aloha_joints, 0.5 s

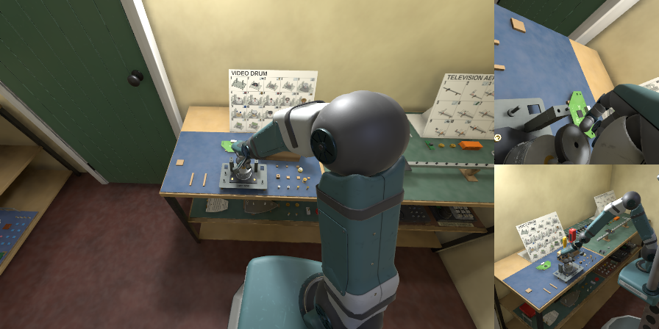R joints -33 23 121 -3 -12, 497 292 98, 11 -8 -99, 74 68 3, 27, tips 16 19 107, 16 75 108, 6 45 62. Torso joints 571. Base. Head 10 53. Camera 13 186 729, 59 11 -80, 18 -98 0
[-0.575, 0.398, 2.111, -0.052, -0.211, 0.28, 0.016, 0.019, 0.107, 0.016, 0.075, 0.108, 0.006, 0.045, 0.062, 0.571, 0.000, 0.000, 0.000, 0.177, 0.923]

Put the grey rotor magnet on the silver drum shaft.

[-0.573, 0.376, 2.199, -0.176, -0.176, 0.12, 0.016, 0.026, 0.105, 0.017, 0.067, 0.105, 0.006, 0.045, 0.062, 0.571, 0.000, 0.000, 0.000, 0.174, 0.923]
